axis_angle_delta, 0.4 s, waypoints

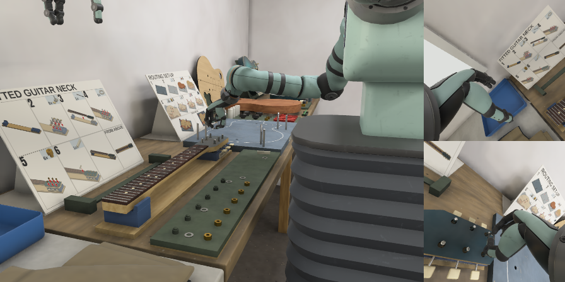R 467 -358 79, 1 2 -100, 92 -39 0, 5, tips 15 25 91, 16 49 92, 6 37 55. L 501 254 389, 0 0 -100, -100 0 0, 70, tips 12 2 105, 18 -80 105, 3 -81 105. Base. Camera 77 774 329, 32 -92 -24, -94 -33 0

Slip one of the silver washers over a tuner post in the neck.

right position: 1.7 -0.9 -1.1; rotation: -0.07 -0.22 -0.97 2.6; gripper: 0.0; thumb: 0.0 0.5 -0.2; index: 0.1 -0.5 -0.2; middle: 0.0 0.0 0.0
left position: 0.0 0.0 0.0; thumb: 0.0 0.0 0.0; index: 0.0 0.0 0.0; middle: 0.0 0.0 0.0
base: 0.0 0.0 0.0
